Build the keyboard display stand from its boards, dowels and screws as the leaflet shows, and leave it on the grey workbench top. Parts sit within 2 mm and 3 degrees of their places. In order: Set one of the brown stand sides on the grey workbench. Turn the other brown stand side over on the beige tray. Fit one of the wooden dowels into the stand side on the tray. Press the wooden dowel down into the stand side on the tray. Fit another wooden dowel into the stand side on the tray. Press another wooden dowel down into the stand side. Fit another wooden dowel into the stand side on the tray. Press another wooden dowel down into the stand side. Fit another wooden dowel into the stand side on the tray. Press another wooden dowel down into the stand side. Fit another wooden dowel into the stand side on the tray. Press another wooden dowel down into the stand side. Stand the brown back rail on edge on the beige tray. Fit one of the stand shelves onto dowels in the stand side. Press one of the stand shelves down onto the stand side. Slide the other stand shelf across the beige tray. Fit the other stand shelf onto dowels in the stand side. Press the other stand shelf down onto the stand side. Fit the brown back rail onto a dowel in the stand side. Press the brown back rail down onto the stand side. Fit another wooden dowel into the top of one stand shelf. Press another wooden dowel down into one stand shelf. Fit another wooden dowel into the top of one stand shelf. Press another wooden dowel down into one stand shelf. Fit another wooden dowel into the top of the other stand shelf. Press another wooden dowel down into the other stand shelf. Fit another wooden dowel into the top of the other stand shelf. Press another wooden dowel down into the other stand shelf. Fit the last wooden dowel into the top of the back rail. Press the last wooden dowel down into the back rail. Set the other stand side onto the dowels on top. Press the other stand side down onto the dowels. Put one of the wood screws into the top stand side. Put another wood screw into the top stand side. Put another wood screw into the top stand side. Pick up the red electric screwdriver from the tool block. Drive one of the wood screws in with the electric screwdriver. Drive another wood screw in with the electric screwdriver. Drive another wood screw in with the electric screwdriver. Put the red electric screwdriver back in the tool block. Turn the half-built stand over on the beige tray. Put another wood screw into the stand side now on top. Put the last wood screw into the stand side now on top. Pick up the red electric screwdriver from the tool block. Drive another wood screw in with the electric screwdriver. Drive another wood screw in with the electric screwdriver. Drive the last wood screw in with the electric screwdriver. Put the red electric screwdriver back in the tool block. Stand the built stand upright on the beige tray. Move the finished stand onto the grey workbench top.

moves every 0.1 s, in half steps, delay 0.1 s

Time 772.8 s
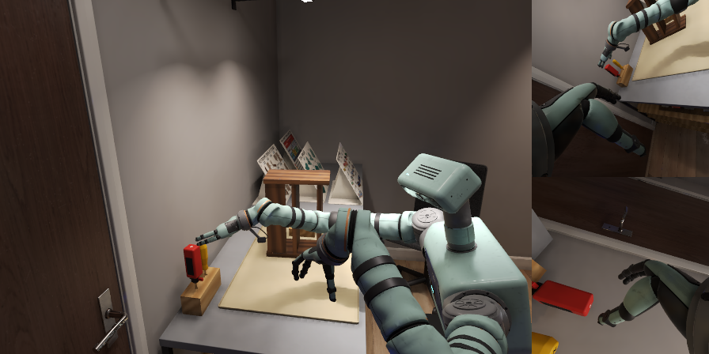C518 R450642520423550539446481418068t512499604i518580605m504580605e557647554 L524623426497600504562505422081t512511603i518413605m504410606e562614345

R506470500 L504496501500500500500
R504450501 L504496501
R502442501
R502442501
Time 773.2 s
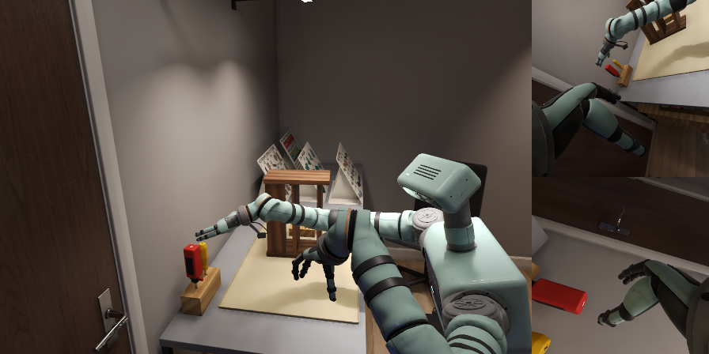C518 R450634520423550539446481418068t512499604i518580605m504580605e556642553 L524622426497600504562505422081t512511603i518413605m504410606e562614345

R504462501
hold
hold
hold
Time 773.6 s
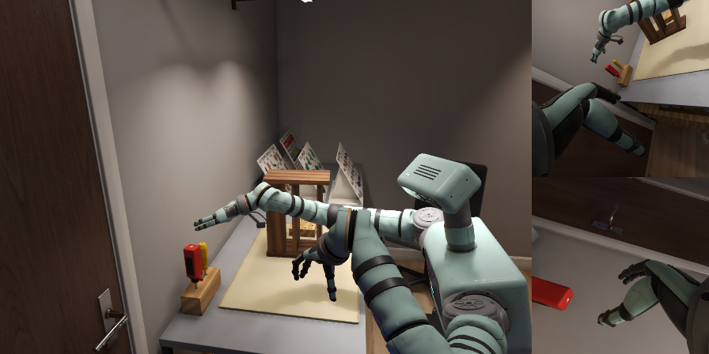C518 R450629520423550539446481418068t512499604i518580605m504580605e556639552 L524622426497600504562505422081t512511603i518413605m504410606e562614345

hold
R504472501
R504446501
R504440501
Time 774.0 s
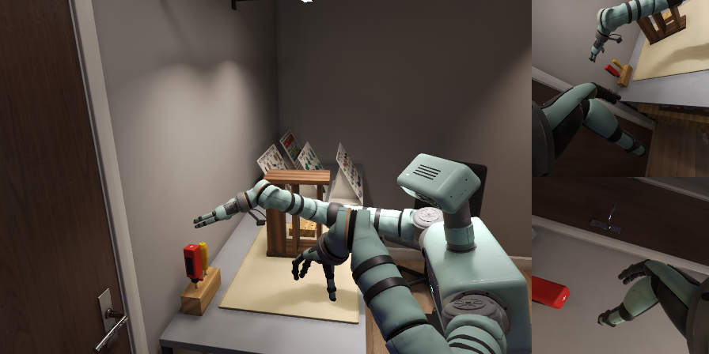C518 R450625520423550539446481418068t512499604i518580605m504580605e556638552 L524622426497600504562505422081t512511603i518413605m504410606e562614345

R504444501
R504464501
hold
hold
